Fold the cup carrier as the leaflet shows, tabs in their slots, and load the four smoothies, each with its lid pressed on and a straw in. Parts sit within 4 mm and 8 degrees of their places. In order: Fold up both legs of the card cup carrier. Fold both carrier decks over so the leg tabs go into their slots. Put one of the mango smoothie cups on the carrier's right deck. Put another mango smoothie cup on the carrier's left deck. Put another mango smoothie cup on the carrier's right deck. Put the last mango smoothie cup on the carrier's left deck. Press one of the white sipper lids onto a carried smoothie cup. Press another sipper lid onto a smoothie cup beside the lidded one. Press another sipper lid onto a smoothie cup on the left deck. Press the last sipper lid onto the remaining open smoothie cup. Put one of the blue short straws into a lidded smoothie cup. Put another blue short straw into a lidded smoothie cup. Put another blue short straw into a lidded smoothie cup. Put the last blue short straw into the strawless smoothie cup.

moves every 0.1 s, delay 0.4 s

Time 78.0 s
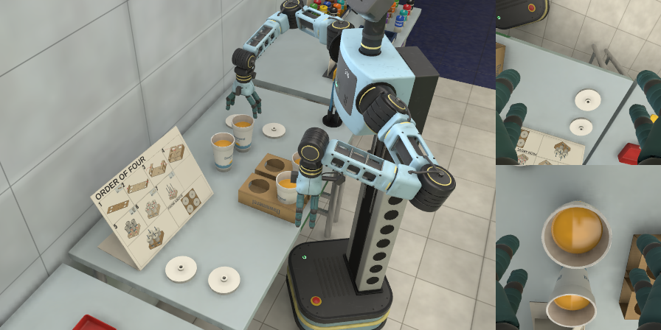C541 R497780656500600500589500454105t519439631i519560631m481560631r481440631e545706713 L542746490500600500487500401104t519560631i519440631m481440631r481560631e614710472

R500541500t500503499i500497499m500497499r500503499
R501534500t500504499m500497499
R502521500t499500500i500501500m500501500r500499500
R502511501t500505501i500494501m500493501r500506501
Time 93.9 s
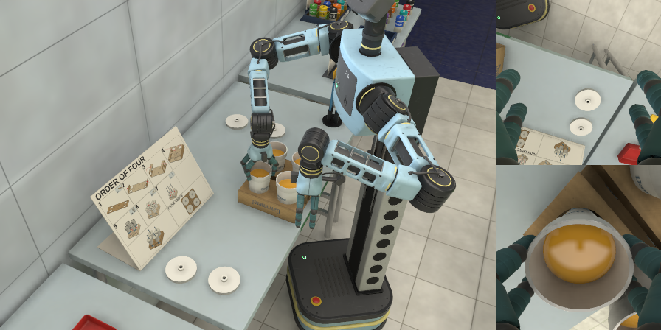C541 R511797583499600501595501530070t519457631i519544631m481546631r481456631e516719655 L542746490500600500487500401104t519560631i519440631m481440631r481560631e614710472

Rt499496499i500504499m500502499r500496499
hold
R500497501
R500487501
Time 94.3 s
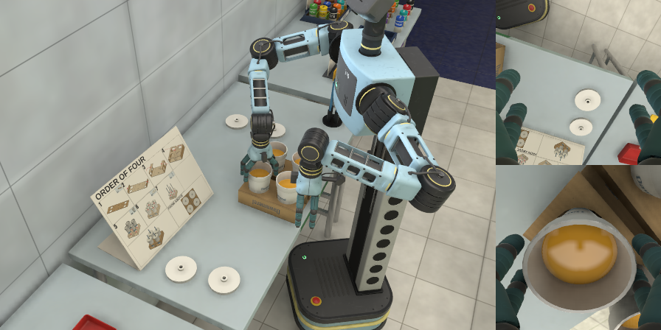C541 R511798583499600501595501530100t519442632i519558632m481559632r481442632e516719655 L542746490500600500487500401104t519560631i519440631m481440631r481560631e614710472

R501473502
R502458507
R503449516
R507457534
R510471553
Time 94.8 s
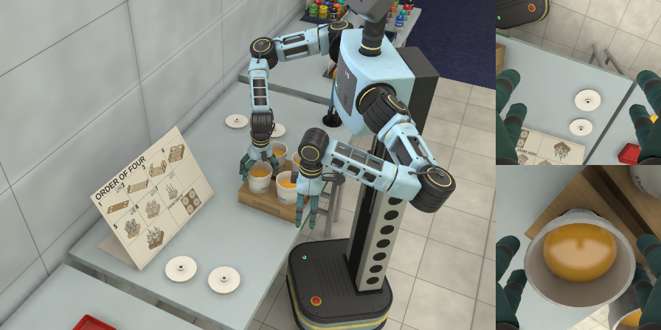C541 R511796582499600501595501530104t518440631i519560631m481560631r481440631e516719655 L542746490500600500487500401104t519560631i519440631m481440631r481560631e614710472

R513488568
R514499574500500499500e518490568
R515507576
R515511576
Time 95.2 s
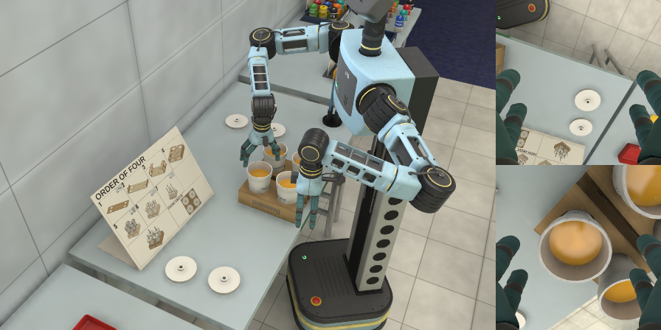C541 R512782588498600501595502530104t518440631i519560631m481560631r481440631e515712661 L542746490500600500487500401104t519560631i519440631m481440631r481560631e614710472

R516515575
R516518575
R515520574
R515522574
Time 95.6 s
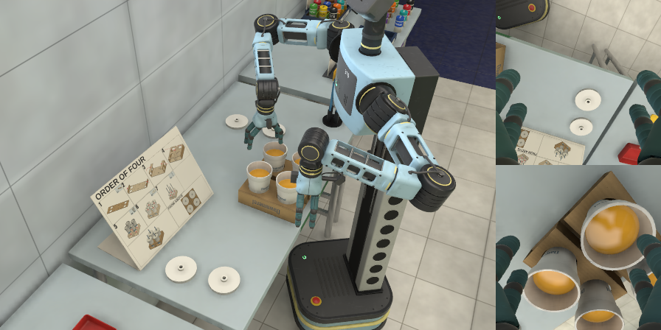C541 R516782610498600500595502530104t518440631i519560631m481560631r481440631e519709681 L542746490500600500487500401104t519560631i519440631m481440631r481560631e614710472

R515524573
R515525572
R515526571500500499500
R514526571
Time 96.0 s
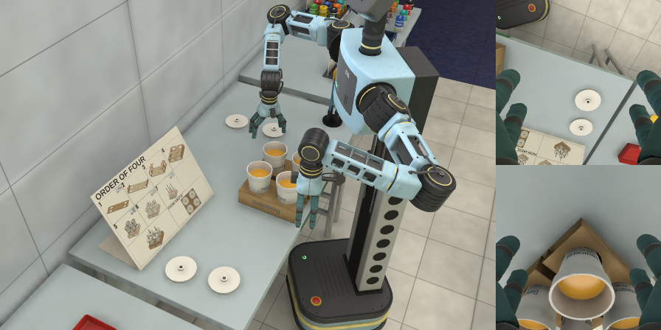C541 R520787633499600500595501530104t518440631i519560631m481560631r481440631e533709702 L542746490500600500487500401104t519560631i519440631m481440631r481560631e614709472

R515526571
R514526571
R513528566
R512530559
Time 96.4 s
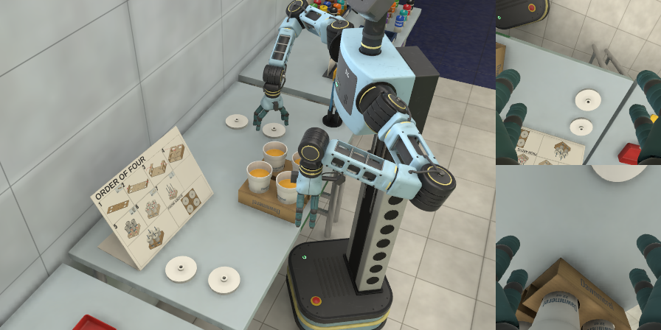C541 R524795655499600500595501530104t518440631i519560631m481560631r481440631e552709717 L542746490500600500487500401104t519560631i519440631m481440631r481560631e614709472

R509530542
R506528527
R503520513
hold
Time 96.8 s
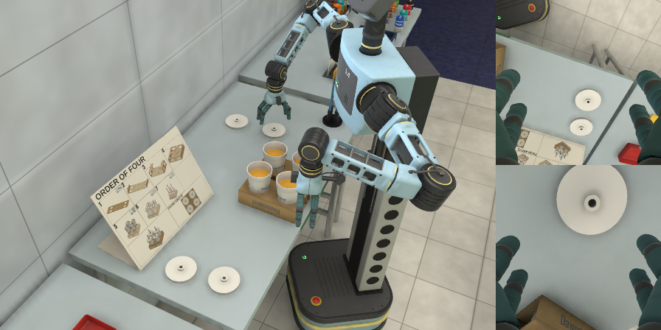C541 R528803676500600499595500531104t518440631i519560631m481560631r481440631e570706723 L542746490500600500487500401104t519560631i519440631m481440631r481560631e614709472

hold
hold
hold
hold
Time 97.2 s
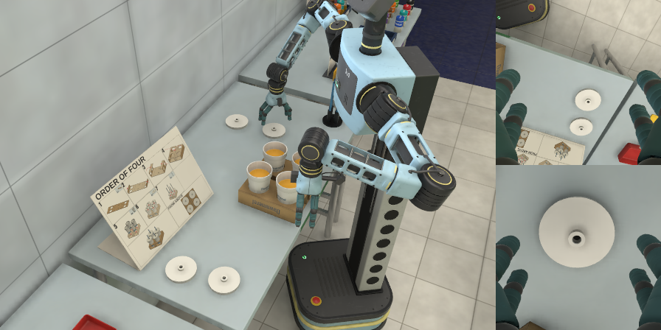C541 R530812685500600500595500530104t518440631i519560631m481560631r481440631e573706723 L542746490500600500487500401104t519560631i519440631m481440631r481560631e614709472

hold
R501500499
hold
R501500499
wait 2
R500508500
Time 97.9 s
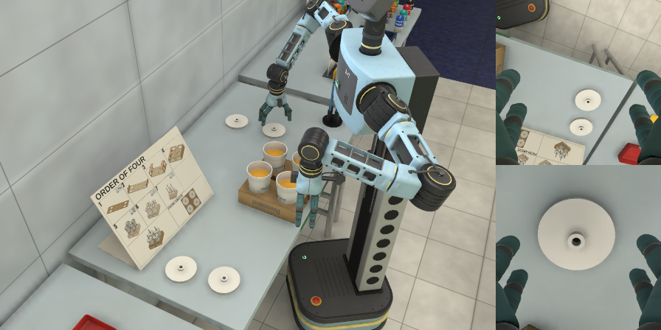C541 R530812685500600500595500530104t518440631i519560631m481560631r481440631e573706723 L542746490500600500487500401104t519560631i519440631m481440631r481560631e614709472

R499518500
R499528500
R499533499
R500531499500500500500
R501526500
